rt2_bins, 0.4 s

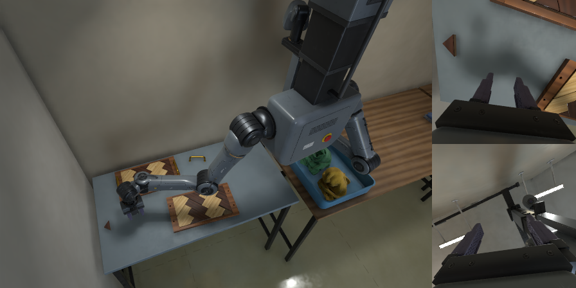R 210 -232 543, 17 14 98, -8 99 -12, 94. L 196 710 84, 0 0 -100, -4 -100 0, 46. Camera -503 705 1305, 57 -34 -75, -48 -88 4

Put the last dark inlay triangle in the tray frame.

0 128 128 128 128 128 128 0 148 185 156 128 128 125 130
